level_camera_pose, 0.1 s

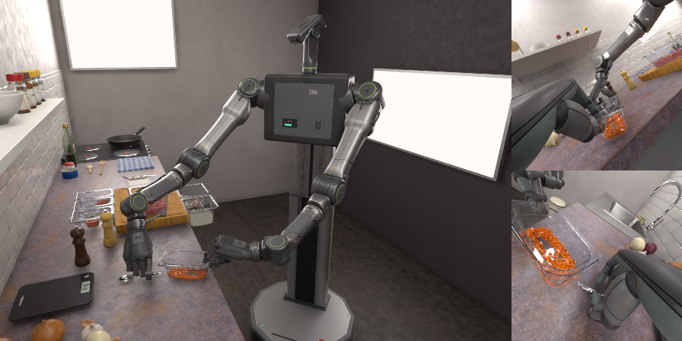R -365 715 1015, 5 100 1, 30 0 -96, 9, tips 20 36 128, 21 75 130, 7 51 88, -12 48 78, -25 47 71. L -158 659 1008, -70 71 11, 71 71 -4, 0, tips 19 -45 148, 20 -65 149, 7 -53 74, -12 -51 67, -26 -50 60. Camera 722, 0 32 95, 100 0 0
R409679504505600501530500404009t500500500i500500500m500500500r500500500l500500500 L461665502430571511571571496000t500500500i500500500m500500500r500500500l500500500

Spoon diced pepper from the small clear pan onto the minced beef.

R409680504505600501530500404009i499500500m500501500 L461665502430571512571571496000t501492498i502511496m500501501r500501500l501501500
